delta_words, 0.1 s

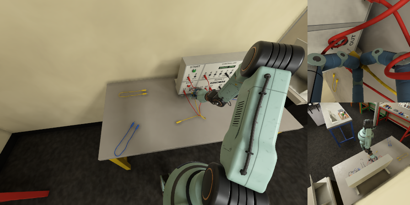R 303 691 571, -33 67 67, -11 68 -73, 6, tips 0 -8 130, 12 4 133, -12 5 133. Base. Head -9 54. Camera 762, 0 81 58, 100 0 0

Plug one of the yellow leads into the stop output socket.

R right 0 close 6t500500500i491498494m508498495 B500500500 E501500
